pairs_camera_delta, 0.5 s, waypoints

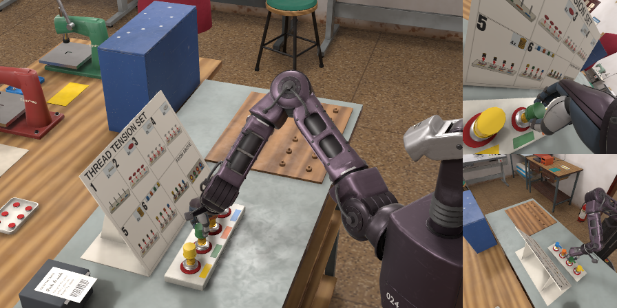R -73 181 1585, 2 83 56, -45 -50 74, 23, tips 11 21 104, 20 57 105, 5 56 105, -8 35 47, -18 35 43. Base. Camera 1127, -2 -82 -57

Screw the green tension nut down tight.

position x=+0 y=+1 z=+0 rotation rx=-0.1 ry=+0.8 rz=+0.5 grip=+23 thumb thumb_x=+2 thumb_y=-11 thumb_z=+0 index index_x=+0 index_y=+11 index_z=+0 middle middle_x=+0 middle_y=+13 middle_z=+0 ring ring_x=+0 ring_y=-2 ring_z=+5 little little_x=+0 little_y=-2 little_z=+4 | base forward=+0 left=+0 turn_left=+0.0
